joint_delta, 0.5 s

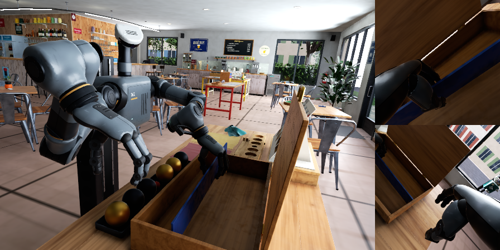R joints 13 65 46 88 70 -109 -24, 419 -641 284, 0 0 -100, 98 18 0, 69, tips 16 4 124, 27 89 125, 6 90 124, -16 90 121. L joints 83 7 -78 83 43 -81 89, 538 -234 113, 1 -3 -100, -99 14 -1, 32, tips 17 -22 124, 26 -71 125, 6 -71 125, -15 -71 121. Torso joints 570. Base. Camera 658 -1013 495, -26 93 -26, 96 29 6

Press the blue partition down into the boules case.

R501501499500500500500501t500500500i500500500m500500500r500500500 L464648530659512442490498t500500500i500500500m500501500r500501500 B500500500
